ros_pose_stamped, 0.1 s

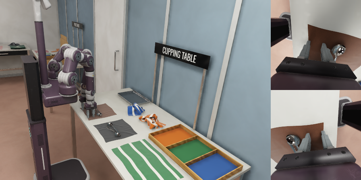R 268 -53 19, -1 0 -100, -100 0 1, 38. L 277 109 21, 0 0 -100, 100 -1 0, 38. Base. Camera -288 -1559 885, 52 78 -36, 84 -53 6
right_pose: {position: {x: 0.2675, y: -0.0533, z: 0.0193}, orientation: {x: 0.706, y: -0.708, z: -0.002, w: 0.004}}
right_gripper: {position: 0.0381}
left_pose: {position: {x: 0.2773, y: 0.1087, z: 0.0207}, orientation: {x: -0.709, y: -0.705, z: -0.001, w: 0.002}}
left_gripper: {position: 0.0381}
base: {forward: 0.0000, left: 0.0000, turn_left: 0.000}

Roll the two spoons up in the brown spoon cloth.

right_pose: {position: {x: 0.2683, y: -0.0522, z: 0.0126}, orientation: {x: 0.706, y: -0.708, z: -0.001, w: 0.003}}
left_pose: {position: {x: 0.2781, y: 0.1098, z: 0.0139}, orientation: {x: -0.709, y: -0.705, z: -0.001, w: 0.002}}
